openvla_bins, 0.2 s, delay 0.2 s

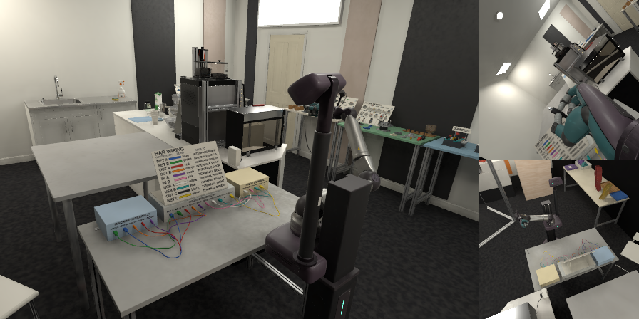R 335 -282 1597, -100 -3 -6, -4 -34 94, 1, tips 18 34 106, 19 56 108, 7 45 62, -10 43 56, -22 42 50. Base. Camera 901, 4 -94 -34

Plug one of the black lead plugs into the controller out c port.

90 149 131 127 128 127 0 128 128 128 128 128 128 128 128 128 128 128 128 128 128 128 128 128 128
